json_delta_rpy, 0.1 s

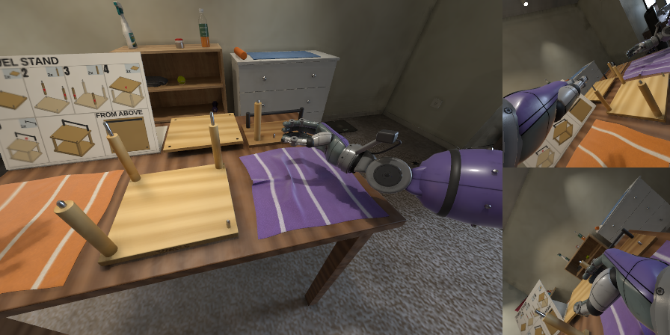R 595 -187 129, 38 93 0, 93 -38 1, 47, tips 15 16 125, 21 77 126, 4 78 126, -12 78 122. L 466 379 203, 29 -24 -93, -71 59 -38, 29, tips 56 -104 74, 27 -143 97, 5 -153 102, -17 -145 98. Base. Head -12 40. Camera 227 -18 348, 75 -16 -64, -21 -98 0

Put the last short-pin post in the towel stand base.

{"right": {"position": {"x": 17.7, "y": -5.8, "z": -1.8}, "rotation": {"roll": -0.1, "pitch": -0.6, "yaw": -3.2}}, "left": {"grip": 0.31}}
